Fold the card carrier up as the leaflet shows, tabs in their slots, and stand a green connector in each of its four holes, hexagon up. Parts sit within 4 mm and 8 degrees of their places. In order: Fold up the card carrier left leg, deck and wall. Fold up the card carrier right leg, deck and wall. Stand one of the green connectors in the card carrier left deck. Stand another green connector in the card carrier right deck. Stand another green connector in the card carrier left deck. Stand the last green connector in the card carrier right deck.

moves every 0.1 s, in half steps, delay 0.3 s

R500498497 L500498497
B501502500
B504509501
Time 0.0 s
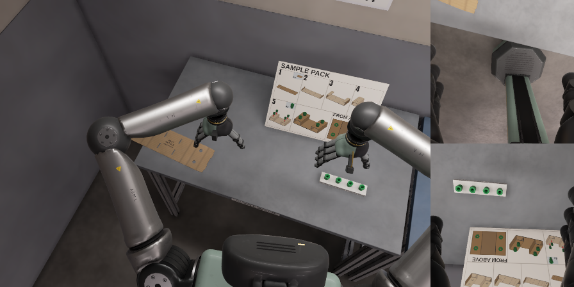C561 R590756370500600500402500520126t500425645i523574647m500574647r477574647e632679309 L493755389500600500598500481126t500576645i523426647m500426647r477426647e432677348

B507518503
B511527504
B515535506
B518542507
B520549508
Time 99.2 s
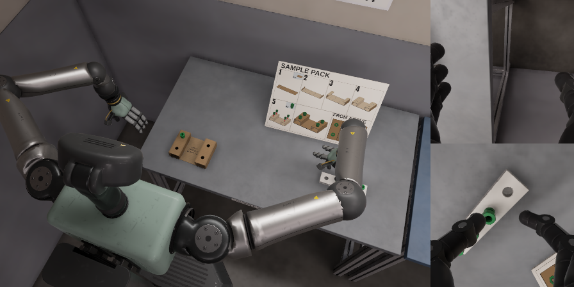C561 R604815385499600500459499591035t500473644i523596635m500526646r477603629e573716323 L398807443514599494409515539115t500567645i523434647m500434646r477434646e328710411

hold
hold
hold
R496516499498488499500
R494534501498476499500
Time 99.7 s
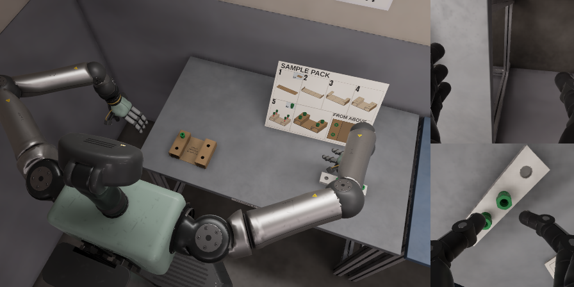C561 R609817383499600500460500592035t500473644i523596635m500526646r477603629e573717324 L398807443514599494409515539115t500567645i523434647m500434646r477434646e328710411

R494538501500478500500
R496530499501486498500e498522509
R497522498e500520507
R498518496
R497510498500500500500
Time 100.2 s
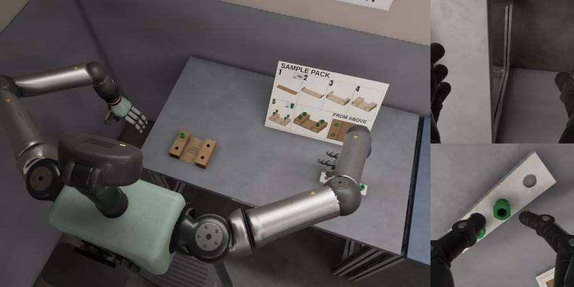C561 R608824384500600500447500585035t500473644i523596635m500526646r477603629e572721326 L398807443514599494409515539115t500567645i523434647m500434646r477434646e328710411

hold
hold
Rt500501500i500507494m500499500
Rt500504500m500496500
hold
Rm500496500
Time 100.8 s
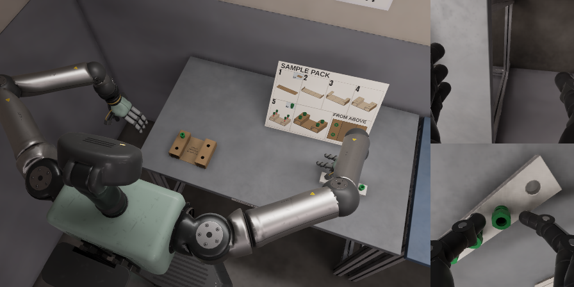C561 R608827384500600500446500584035t500473644i523596635m500526646r477603629e572723326 L398807443514599494409515539115t500567645i523434647m500434646r477434646e328710411

Rt500504500m500496500
Rm500496500
Rt500504501m500496501
Rt500504501m500496501
Rt500504500m500496500
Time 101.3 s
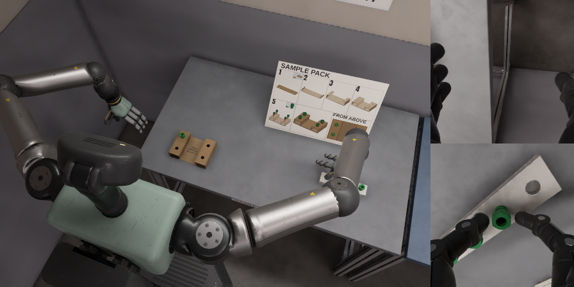C561 R608827384500600500446500584024t500478644i523601631m500520646r477603629e572723326 L398807443514599494409515539115t500567645i523434647m500434646r477434646e328710411

Rt500505500m500494500
Rt500501500m500498500
Rt500506498i500501499m500490496r500499501
Rt500511496i500498502m500482492r500496504
Rt500515494i500494505m500477489r500492506
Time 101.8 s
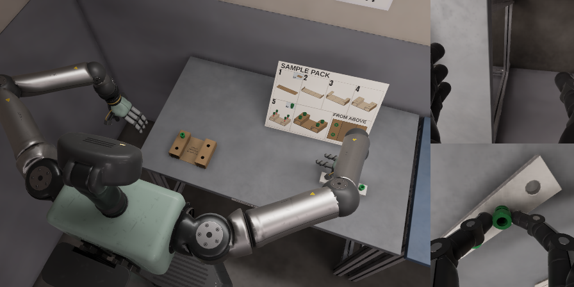C561 R608827384500600500447500584017t500482645i523601631m500516648r477603629e572723326 L398807443514599494409515539115t500567645i523434647m500434646r477434646e328710411

R498496499t500515494i500492506r500492506
R498490499t500515494i500492506m500478490r500494505
R498484499i500494505r500493505
R500478497i500493504
R500474497i500495503r500493504
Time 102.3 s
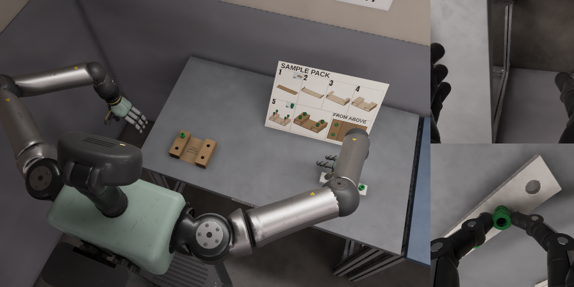C561 R608826384500600500446500584014t500483645i523593637m500515646r477595636e572722326 L398807443514599494409515539115t500567645i523434647m500434646r477434646e328710411

R498466499i500498501r500494504
R497462498r500493504
R497474498
hold
hold
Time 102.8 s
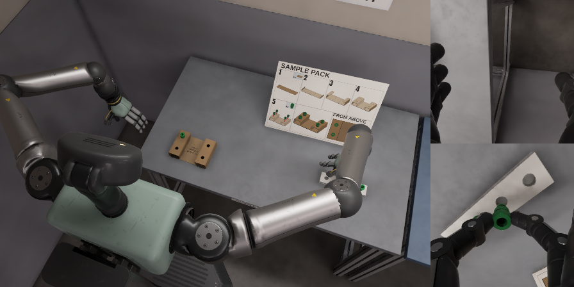C561 R608819384500600500446500584014t500483645i523584643m500515646r477586642e573719324 L398807443514599494409515539115t500567645i523434647m500434646r477434646e328710411

Rr500498501
R492496501
R459484511
R425474523502498501500
R404476530503498502500
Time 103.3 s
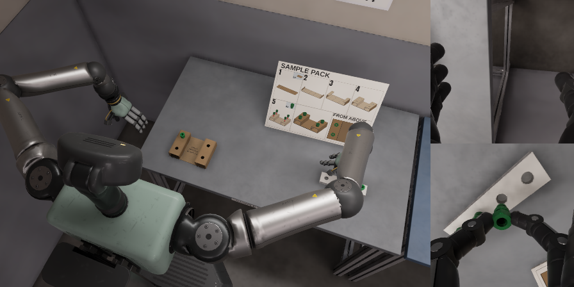C561 R607817384500600500447501585014t500483645i523584643m500515646r477581644e573718324 L398807443514599494409515539115t500567645i523434647m500434646r477434646e328710411

R400484529
R399490531503500502500e496492512
R400492532503498502500
R401492530
R401492530500498503500
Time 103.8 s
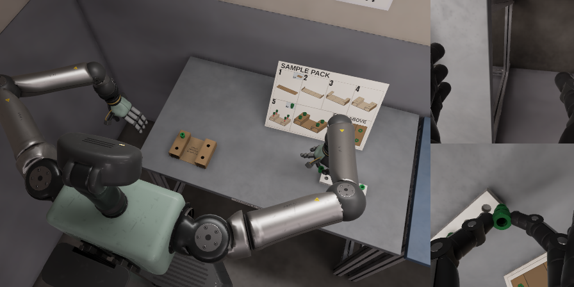C561 R581813393499600502445498584014t500483645i523584643m500515646r477581644e573716322 L398807443514599494409515539115t500567645i523434647m500434646r477434646e328710411

R400492532502498504500
R401492530503498502500e486494537
R401492528503498502500e484492541
R401490528
R401490528502500504500
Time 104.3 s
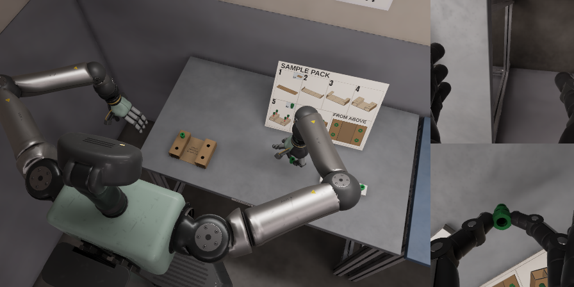C561 R554811402498600504444496583014t500483645i523584643m500515646r477581644e570715330 L398807443514599494409515539115t500567645i523434647m500434646r477434646e328710411

R399492526503498502500
R401492525503498502500
R402494526e466498557
R401496525503498502500e458496561
R402498523
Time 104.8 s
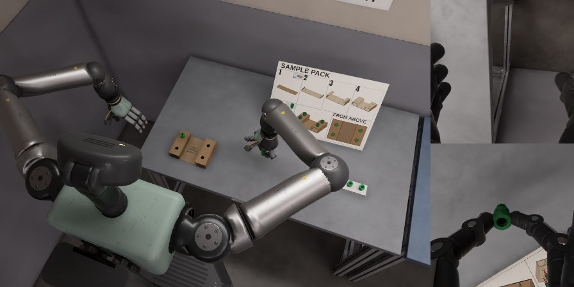C561 R530809409497600506443493582014t500483645i523584643m500515646r477581644e564715343 L398807443514599494409515539115t500567645i523434647m500434646r477434646e328710411

R401498525503498502500
R401502525
R401504525503498502500
R405508523e446508554
R415512519503498502500e446510547
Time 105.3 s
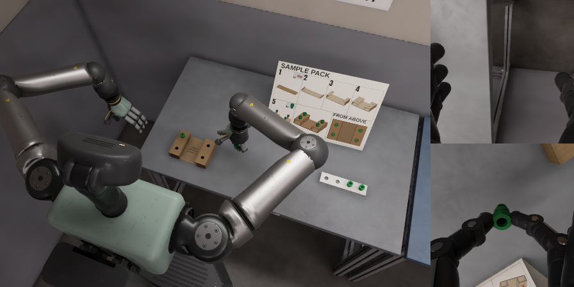C561 R503809417495600508442491581014t500483645i523584643m500515646r477581644e552716359 L397807443514599494409515539115t500567645i523434647m500434646r477434646e328710411

R431516515e450512540
R450522510
R468522506
R486516502502500501500
hold
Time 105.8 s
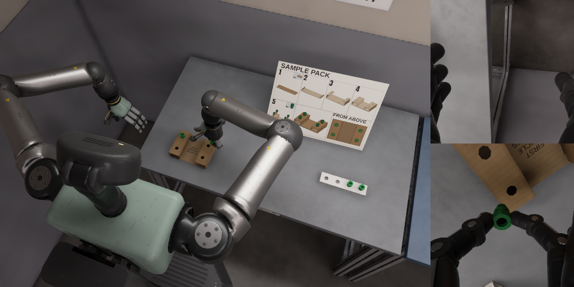C561 R481814423494599509441489580014t500483645i523584643m500515646r477581644e539719371 L397807444514599494409515539115t500567645i523434647m500434646r477434646e328710411

hold
hold
hold
R500498497
R501498496
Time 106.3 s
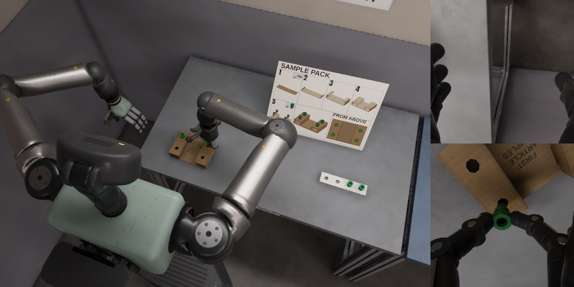C561 R479816424494599510441488580014t500483645i523584643m500515646r477581644e537721372 L397807443514599494409515539115t500567645i523434647m500434646r477434646e328710411

hold
hold
R502498497
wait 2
R501500498
R500502500
R500504500503498500500
R500504500
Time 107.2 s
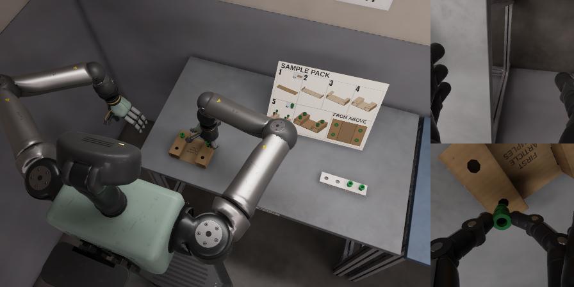C561 R480816424494599510441488580014t500483645i523584643m500515646r477581644e538721372 L397807443514599494409515539115t500567645i523434647m500434646r477434646e328710411

R500506500503498500500
R501508498
R502508497
R501506498
R501508498
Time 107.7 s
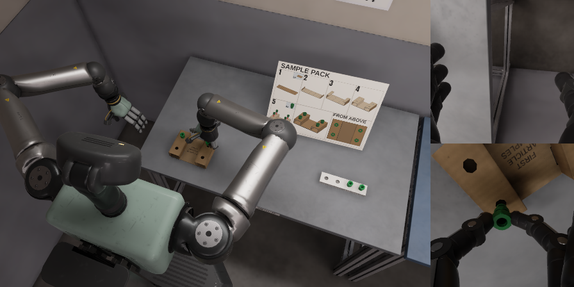C561 R479818424494599511440487579014t500483645i523584643m500515646r477581644e537722372 L397807443514599494409515539115t500567645i523434647m500434646r477434646e328710411

R501508496
R500506497
R500506500
R500506500
R499502502
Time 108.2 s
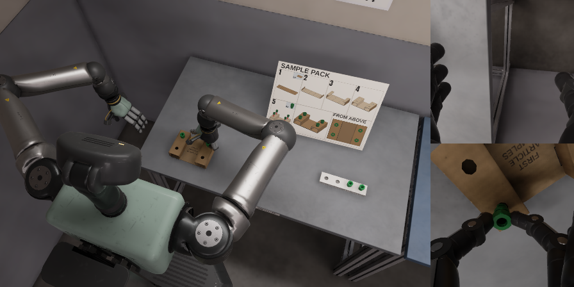C561 R479820424494599511440487579014t500483645i523584643m500515646r477581644e537723372 L397807443514599494409515539115t500567645i523434647m500434646r477434646e328710411

R499502502
R500506497
R501508496
R501508498498500499500
R500506500497500498500
